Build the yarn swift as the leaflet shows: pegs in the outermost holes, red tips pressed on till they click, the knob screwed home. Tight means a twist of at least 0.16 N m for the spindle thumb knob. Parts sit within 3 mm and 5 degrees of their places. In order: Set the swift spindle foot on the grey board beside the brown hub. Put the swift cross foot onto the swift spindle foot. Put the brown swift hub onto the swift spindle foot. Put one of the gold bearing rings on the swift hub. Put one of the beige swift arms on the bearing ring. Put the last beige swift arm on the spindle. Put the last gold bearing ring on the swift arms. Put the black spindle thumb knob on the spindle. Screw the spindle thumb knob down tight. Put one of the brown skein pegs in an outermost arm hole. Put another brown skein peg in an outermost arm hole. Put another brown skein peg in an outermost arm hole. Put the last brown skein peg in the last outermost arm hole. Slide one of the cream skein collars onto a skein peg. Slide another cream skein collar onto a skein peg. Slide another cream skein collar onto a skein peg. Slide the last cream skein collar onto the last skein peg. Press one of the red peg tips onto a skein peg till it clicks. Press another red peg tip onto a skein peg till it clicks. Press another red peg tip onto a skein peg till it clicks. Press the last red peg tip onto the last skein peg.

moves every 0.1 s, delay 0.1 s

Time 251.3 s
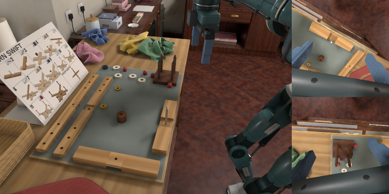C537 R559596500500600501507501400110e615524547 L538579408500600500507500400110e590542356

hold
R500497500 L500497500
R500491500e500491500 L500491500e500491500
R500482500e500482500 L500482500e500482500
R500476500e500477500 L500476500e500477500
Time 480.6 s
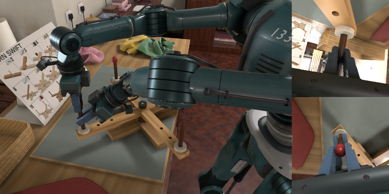C537 R447616390498600500494500600020e506565438 L445629389421562495507500400012e510554333

R500500500500500500516 L500501500500500499528
hold
hold
hold
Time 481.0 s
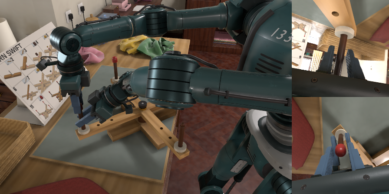C537 R447616390498600500494500600035e506565438 L445629389422562495506500400030e510554333

hold
hold
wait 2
R500492501e499493501 L511500500
R502483503e499488505 L522500501
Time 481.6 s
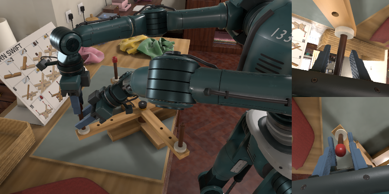C537 R447616390498600500494500600036e506565438 L445629389422562495507500400040e510554333

R507477513500501500500 L527499502
R513480525500502500508 L525499501501499500500
R519492540500503500500 L520500499506495497500
R525505549500503500500 L516499497512490493500
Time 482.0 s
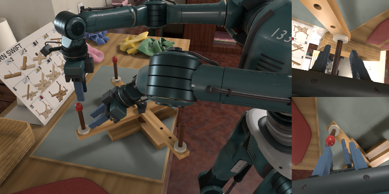C537 R451607398498600500496500600041e506561446 L456629389422563495508502400040e510552331

R528515554500504499500 L518498494518485489500
R528520555500504499500 L521497493523481487505
R528522555500504499500e529510552 L524496493524478486500
R528522554500504499500e533507549 L524496494523477485497
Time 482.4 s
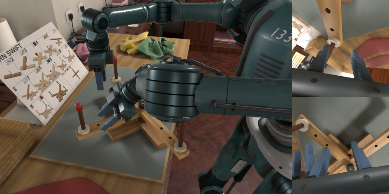C537 R463614421497600500502500600044e515566471 L464628387435576498533526409045e509552323

R528522554500504499500e536506545 L524496495522476485500
R528522554500504499500e538504541 L525496495521475485500
R527521554500503499500 L525495496520475485500
R527522554500503499500 L524495496519474485500
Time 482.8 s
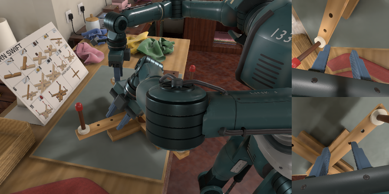C537 R475623444498600500508500600044e530568491 L475626384453588504569540440042e510555312

R527521554500504499500 L524495496518474485500
R527522554500504499500 L524494497518473485500
R527522553500504499500 L523494497517472484500
R527522553500504500500 L522494497515472484500
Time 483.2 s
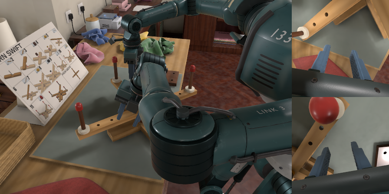C537 R487632467499600500513500599044e549568504 L485623383470594514593532483042e511560303

R526523553500504500500 L521494497514472484500
R526524553500504500500 L521493497514472483500e506506483
R526524553500504500500 L520493496513472482500e507506482
R526523551500504500500 L519493496512471482500
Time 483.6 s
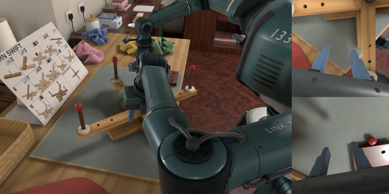C537 R498642490499600500518500598044e566564510 L494620381486596525596507528042e513564295

R522519543500503500500 L518493496511471482500
R516515532500502499500 L517492496510471482500
R508508518 L517492495509471481500
R503503506500501500500 L516492494509472480500
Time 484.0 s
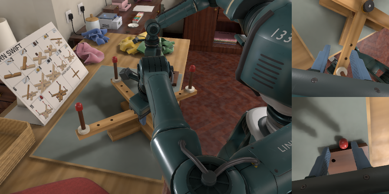C537 R507650507500600500522500597044e574561512 L502617380498593537573476564042e517568287

L514492494508472480500
L514492493507472479500
L513491493507472478500
L513491492507472478500
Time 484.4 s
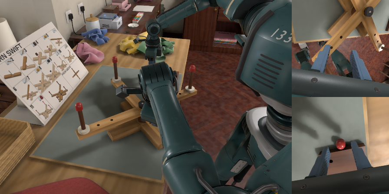C537 R507650507500600500523500597044e574561512 L508613377508587549530451582042e522571279

L512491491505472478500
L511491490504473477500
L511492490504474476500
L510494489504474476500
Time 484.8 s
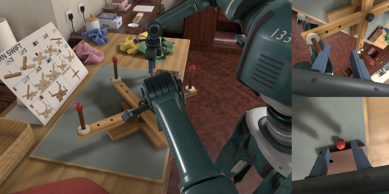C537 R507650507500600500523500597044e574561512 L513609373513579560477444580042e529574271

L510498488503474476500
L510502488503474475500e521499481
L510509488502475474500e522501482
L509517487502476474500
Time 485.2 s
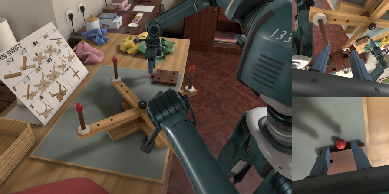C537 R507650507500600500523500597044e574561512 L517609368515571569431458559042e537574263

L509530486501476474500
L509538486501477474500
L508538489501481478500
L506532491500486483500
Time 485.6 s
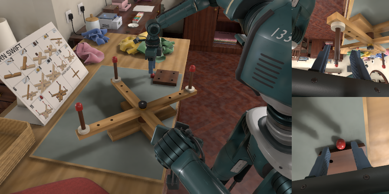C537 R507650507500600500523500597044e574561512 L521622362516563576405489529042e548578256

L504519495500492491500
L501507498500497497500
hold
hold
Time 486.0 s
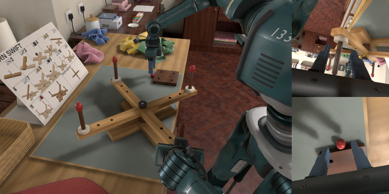C537 R507650507500600500523500597044e574561512 L523629360516561578402501519042e552581255

hold
hold
R500506501 L501500508499500501500
R500512501 L502501516
R500516501 L503501521499500500500
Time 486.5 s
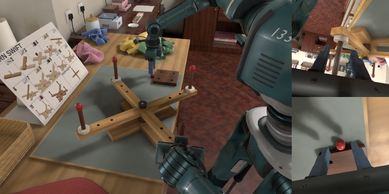C537 R507651507500600500523500597044e574561512 L523629362515562577402500520042e551581255

R500516500 L504500521
R500514500 L504500519
R500512500 L503501515
R500507500 L501500508
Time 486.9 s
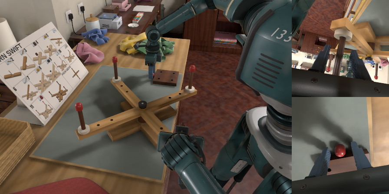C537 R507658507500600500523500597044e571563511 L525629371515562577402500520042e545584260

L500500503
hold
R500500500501500500460 L500500500500500500460
R500500500501500500460 L500500500500500500460
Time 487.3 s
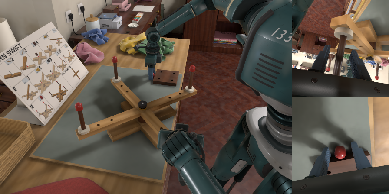C537 R508659507500600500523500597044e571564511 L525629372515562577402500520041e544584261

R500500500500500500460 L500500500500500500463
R500500500500500500465
hold
hold
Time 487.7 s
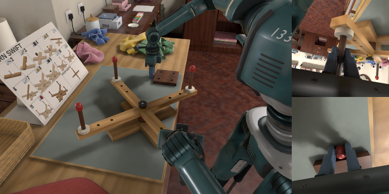C537 R508659507500600501523499597021e571564511 L525629372515562577402500520013e544584261

hold
hold
R500491499
R501481497500501500500
R502473487500505500500
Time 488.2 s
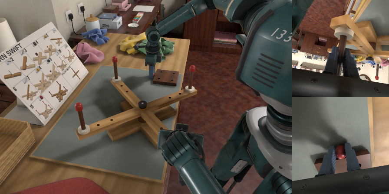C537 R507657507500600501523499597020e571563511 L525629372515562577402500520012e544584261

R504470473499509500500
R506471458500513500500
R508475447500517500500
R509478441500519499500
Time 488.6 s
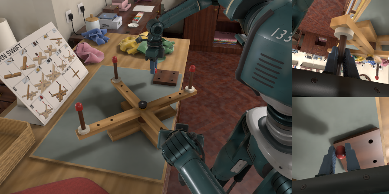C537 R509644493499600501538499593020e576559512 L525629372515562577402500520012e544584261

R509479440499520499500
R508478439499521500500
R509478440499521500500
R509479440500520499500e469511494
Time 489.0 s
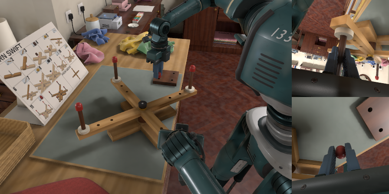C537 R513635467499600501563500577020e572561511 L525629372515562577402500520012e544584261

R508479440500520499500
R508478441500520500500
R509479440499520500500
R508479440499520500500
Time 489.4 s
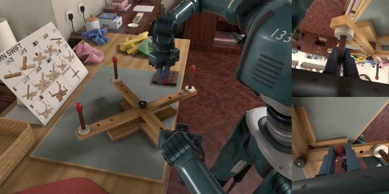C537 R516625441499600501583500556020e557566507 L525629372515562577402500520012e544585261

R508479440500521499500
R508479440500521499500e441507454
R509479440500520500500e444502447
R509478440499520500500e449490443
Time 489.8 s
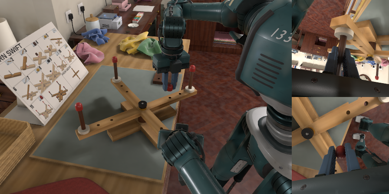C537 R519616415500600501596500529020e532571491 L525629372515562577402500520012e544585261

R508478440499520500500e455481440
R508478439499520500500e462473437
R508480440500520500500e471473436 Le499497500
R508487447500518500500e481482442
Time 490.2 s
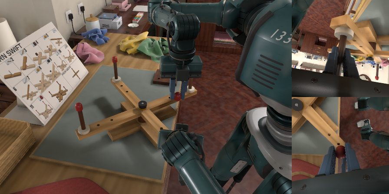C537 R523607389499600501600501500020e512564465 L525630372515562577402500520012e544585261

R507496455499515500500e488493454
R504507471498510500500
R501513486499505500500
R500509496
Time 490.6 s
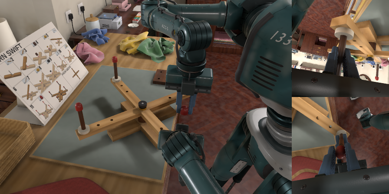C537 R525606373499600501598501481020e506560445 L525629372515562577402500519012e543585261

hold
hold
hold
R498504498500500499500
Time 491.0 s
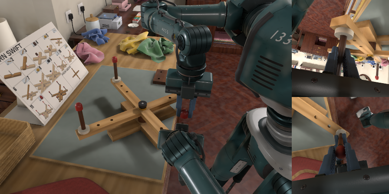C537 R525608372499600500598501480020e506561444 L525629372515562577402500519012e543585261

R497508496
R498510497
R499510499
R500508500
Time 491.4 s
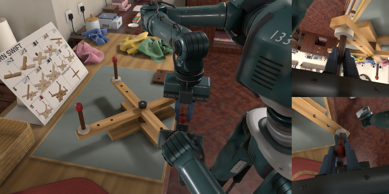C537 R524611371500600501598500480020e506563444 L525629372515562577402500520012e543585261

R500506500
R500505500
R500505500
R500506500 L500499500
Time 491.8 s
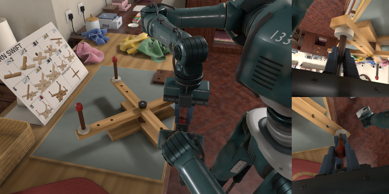C537 R524614371500600500598500480020e506565444 L525630372515562577402500519012e543585261

R500508500 L500498500
R500510500 L500496500
R500511500 L500495500
R500509501
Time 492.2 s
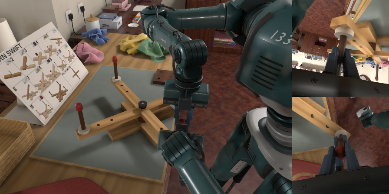C537 R524616371500600500598500480020e506566444 L525630372515563576402501519012e543585261

hold
hold
hold
R500503500 L500496500
R500500500 L500497500
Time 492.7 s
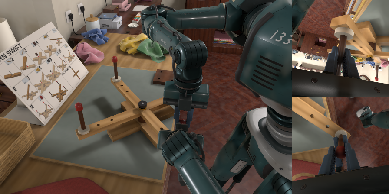C537 R524616371500600500598500480020e506566444 L525630372515563576402500519012e543585261

R500499500 L500500500
R500499500 L500502500
L500503499
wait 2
R500500500 L501502499499500500500
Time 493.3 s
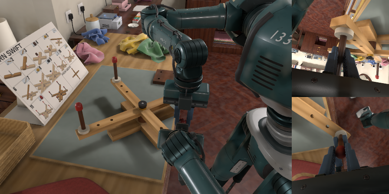C537 R524616371500600501598500480020e506566444 L525629372515562577402500520012e543585261

R501501501500500500516 L501501500499500500528
hold
hold
hold
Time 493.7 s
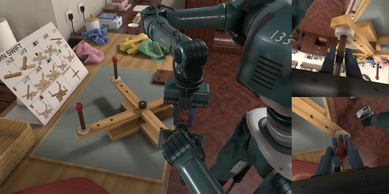C537 R524616371500600500598500480035e506566444 L525629372515563577402500520025e543585261

hold
hold
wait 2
R499492501 L498500489
R498482504500500500524 L496500478
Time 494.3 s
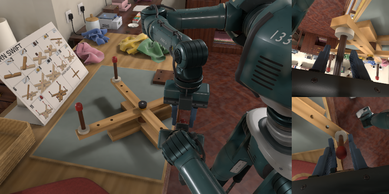C537 R524616372500600501598500480036e506566444 L525629372515563576402500520040e543585261

R496473514 L495500474
R492467526 L495498475500500500520
R488465538 L495489479
R486466544e514471547 L495478482
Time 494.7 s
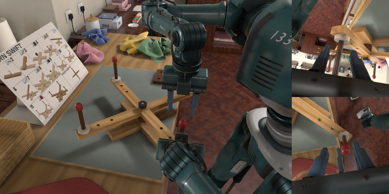C537 R522605377500600500598500480055e507560450 L523629362515563576402500520045e550582256

R488471540e516472542 L494467480
R490477531e515481532 L493459476
R495488517e508494516 L493455474
R498496506501500500500 L492455474501501499500
